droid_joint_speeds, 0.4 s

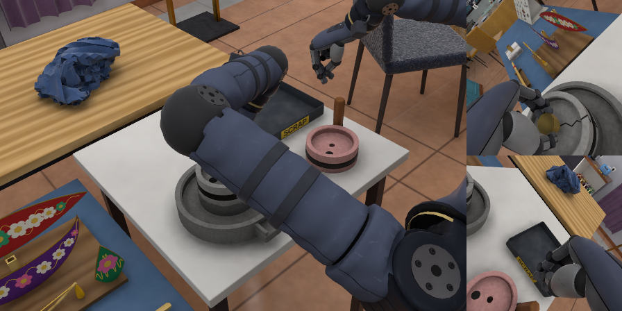R joints 94 47 -72 111 -104 80 -139, 539 -142 201, 0 0 -100, 92 39 0, 0, tips 15 57 119, 23 48 124, 5 39 119, -10 43 56, -22 42 51. L joints 119 20 -118 94 95 -102 144, 537 161 137, 0 0 -100, -19 -98 0, 25, tips 15 -25 124, 25 -65 126, 6 -66 125, -11 -43 56, -22 -42 51. Torso joints 555. Camera -87 582 785, 62 -44 -65, -63 -77 -8

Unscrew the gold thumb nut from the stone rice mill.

[-0.01, 0.00, 0.00, 0.00, -0.01, -0.01, 0.00, 1.00, 0.000, 0.000, 0.000, 0.000, 0.000, 0.000, 0.000, 0.000, 0.000, 0.000, 0.000, 0.000, 0.000, 0.000, 0.000, 0.02, 0.02, -0.04, 0.09, -0.10, 0.11, -0.14, 0.75, -0.004, 0.052, 0.015, 0.006, -0.031, 0.008, 0.001, -0.029, 0.010, 0.000, 0.000, 0.000, 0.000, 0.000, 0.000, 0.003]
